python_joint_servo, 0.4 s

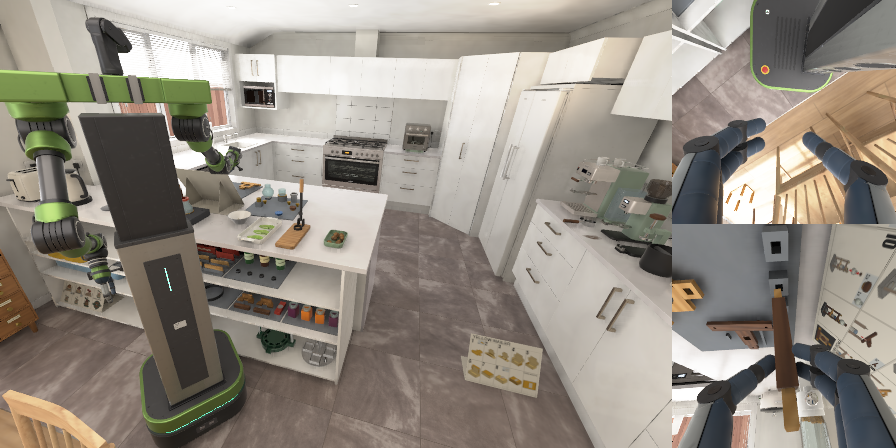R joints 30 46 50 16 -46 -151, 784 -510 1086, 46 38 -80, -63 77 0, 15, tips 0 -15 145, 12 17 146, -12 17 147. L joints -4 -51 116 3 -105 4, 37 219 834, 0 0 -100, -100 0 0, 40, tips 0 29 145, 12 -28 146, -12 -28 146. Torso joints 761. Base. Camera -1274 -5 1675, 73 -53 -44, -57 -82 4
right.servo_j([0.522, 0.796, 0.880, 0.286, -0.799, -2.644])
right.gripper.move(0.015)
right.move_thumb(0.000, -0.015, 0.145)
right.move_index(0.012, 0.017, 0.146)
right.move_middle(-0.012, 0.017, 0.147)
left.servo_j([-0.070, -0.887, 2.019, 0.045, -1.830, 0.069])
left.gripper.move(0.040)
left.move_thumb(0.000, 0.029, 0.145)
left.move_index(0.012, -0.028, 0.146)
left.move_middle(-0.012, -0.028, 0.146)
torso.move(0.761)
base.move(0.000, 0.000, 0.000)

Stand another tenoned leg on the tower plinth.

right.servo_j([0.552, 0.750, 1.058, 0.338, -0.954, -2.699])
right.gripper.move(0.000)
right.move_thumb(0.000, -0.003, 0.140)
right.move_index(0.012, 0.006, 0.143)
right.move_middle(-0.012, 0.006, 0.143)
left.servo_j([-0.071, -0.888, 2.019, 0.046, -1.829, 0.070])
left.move_index(0.012, -0.027, 0.147)
left.move_middle(-0.012, -0.027, 0.147)
